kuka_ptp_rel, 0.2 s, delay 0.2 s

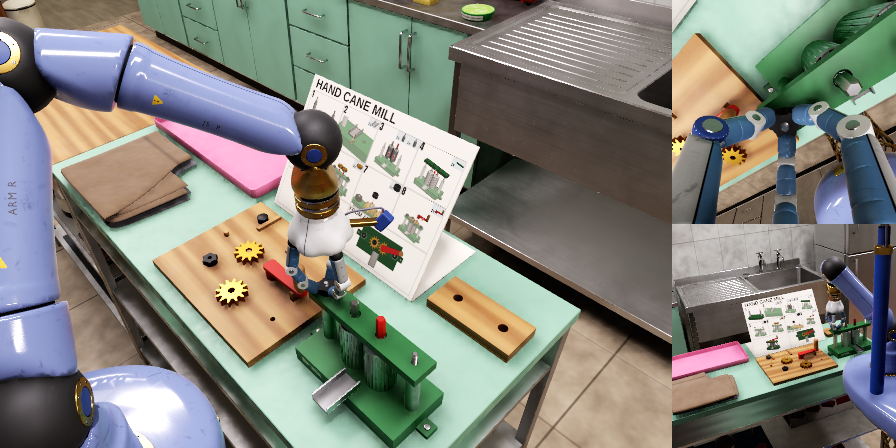R joints -62 40 -75 116 45 61 123, 454 31 136, 0 0 -100, -93 -36 0, 19, tips 0 -17 146, 17 7 146, -12 10 146. Torso joints 585. Base. Camera 116 -414 720, 49 59 -64, 74 -67 -5

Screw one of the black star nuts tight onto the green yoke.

PTP_REL {A1 -0.11, A2 0.00, A3 -0.11, A4 -0.01, A5 -0.03, A6 0.07, A7 0.05}
GRIP(3.3)
SET_thumb({thumb_x 0.0, thumb_y -5.5, thumb_z 3.5})
SET_index({index_x 6.6, index_y 2.8, index_z 5.9})
SET_middle({middle_x -5.4, middle_y 5.5, middle_z 6.5})
